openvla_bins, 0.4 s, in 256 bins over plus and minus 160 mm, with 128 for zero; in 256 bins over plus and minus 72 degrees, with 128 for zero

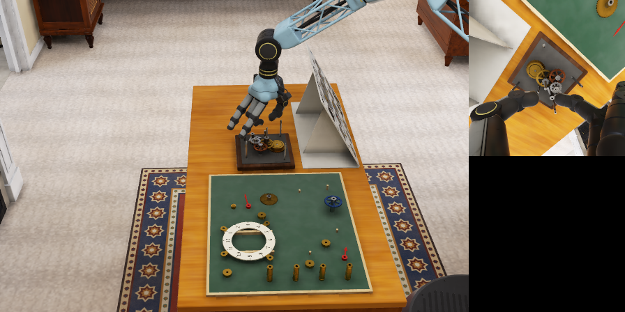R 106 -116 1904, 0 81 59, -80 35 -48, 26, tips 0 -26 158, 30 124 157, 0 23 160, -30 124 157. Camera 1205, -1 -79 -61

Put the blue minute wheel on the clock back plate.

139 152 98 128 125 126 48 128 128 128 128 128 128 128 129 128 128 128 128
